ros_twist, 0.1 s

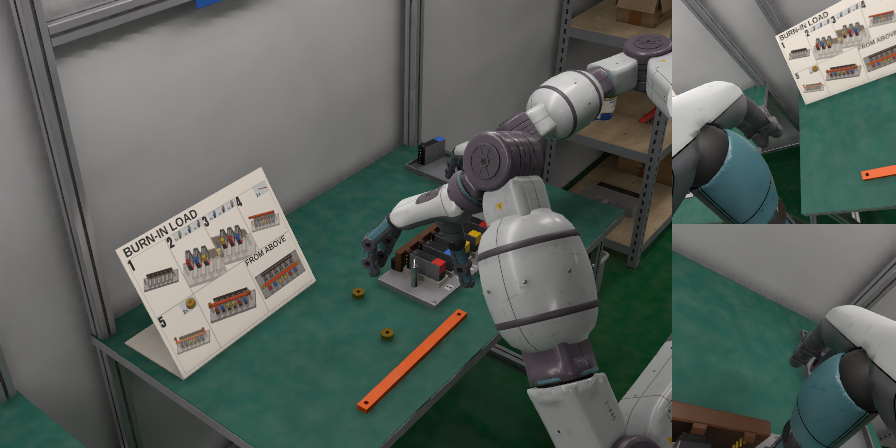R 672 -354 110, 12 -10 -99, 79 -59 16, 78, tips 21 -9 153, 21 126 154, 9 54 93. L 566 437 418, 0 0 -100, -100 0 0, 119, tips 21 14 152, 30 -130 154, 6 -130 154. Base. Camera 289 1453 1176, 32 -78 -54, -93 -36 -3

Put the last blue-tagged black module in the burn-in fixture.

right_twist: {linear: {x: 0.123, y: -0.206, z: -0.004}, angular: {x: 0.14, y: 0.11, z: -1.12}}
right_gripper: {position: 0.078}
right_thumb: {thumb_x: 0.000, thumb_y: 0.000, thumb_z: 0.000}
right_index: {index_x: 0.000, index_y: 0.000, index_z: 0.000}
right_middle: {middle_x: 0.000, middle_y: 0.000, middle_z: 0.000}
left_twist: {linear: {x: 0.000, y: 0.000, z: 0.000}, angular: {x: 0.00, y: 0.00, z: 0.00}}
left_gripper: {position: 0.119}
left_thumb: {thumb_x: 0.000, thumb_y: 0.000, thumb_z: 0.000}
left_index: {index_x: 0.000, index_y: 0.000, index_z: 0.000}
left_middle: {middle_x: 0.000, middle_y: 0.000, middle_z: 0.000}
cmd_vel: {linear: {x: 0.000, y: 0.000}, angular: {z: 0.00}}
